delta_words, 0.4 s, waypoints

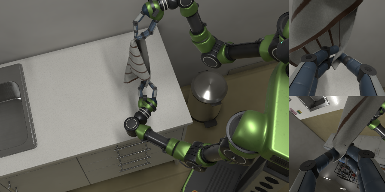R -35 1387 936, -54 61 -58, 82 53 -20, 0, tips 0 -3 146, 12 6 147, -12 5 147. L 0 1754 909, -2 0 100, 100 -7 2, 0, tips 0 7 146, 12 -5 148, -12 -2 147. Camera 1951, -1 90 43, 100 1 0

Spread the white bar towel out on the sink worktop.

R right 17 down 11 away 11 tipnear 12 cw 14 tipright 5t500523486i500481490m500482491 L left 6 down 2 near 27 tipnear 2 ccw 5 tipleft 7t500476487i500520490m500518491
